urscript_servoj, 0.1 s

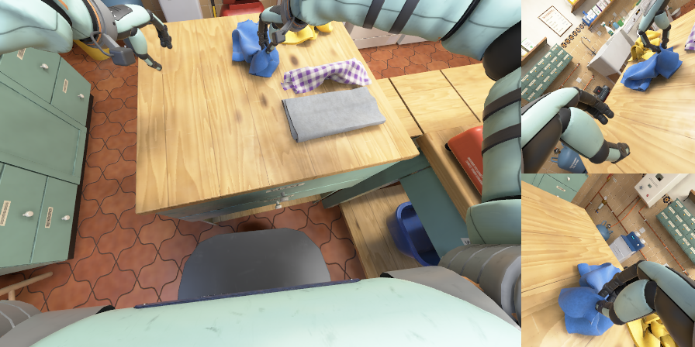R joints 102 55 -80 91 82 -54 55, 663 -78 902, 13 6 -99, 86 48 14, 1, tips 14 35 102, 18 50 105, 4 47 104. L joints 97 79 -71 120 75 -59 72, 583 160 954, 24 -10 -97, -89 37 -26, 40, tips 12 -13 104, 17 -65 105, 3 -65 105. Torso joints 140. Base. Head -6 54. Camera 198 -7 1220, 34 -6 -94, -10 -100 3
servoj([1.7726, 0.9620, -1.3914, 1.5890, 1.4390, -0.9429, 0.9649]) # right
rq_move(253) # right
set_thumb([0.014, 0.035, 0.102]) # right
set_index([0.018, 0.050, 0.105]) # right
set_middle([0.004, 0.047, 0.104]) # right
servoj([1.6862, 1.3808, -1.2454, 2.0921, 1.3061, -1.0272, 1.2554]) # left
rq_move(129) # left
set_thumb([0.012, -0.013, 0.104]) # left
set_index([0.017, -0.065, 0.105]) # left
set_middle([0.003, -0.065, 0.105]) # left
set_torso([0.140])
set_base([0.000, 0.000, 0.0000])
set_head([-0.0999, 0.9487])

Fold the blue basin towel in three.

servoj([1.8151, 0.9538, -1.3900, 1.6378, 1.4183, -1.0105, 1.0970]) # right
rq_move(255) # right
set_thumb([0.015, 0.052, 0.095]) # right
set_index([0.017, 0.034, 0.098]) # right
set_middle([0.004, 0.043, 0.102]) # right
servoj([1.6855, 1.3790, -1.2460, 2.0903, 1.3050, -1.0268, 1.2552]) # left
rq_move(128) # left
set_base([0.000, 0.000, -0.0006])
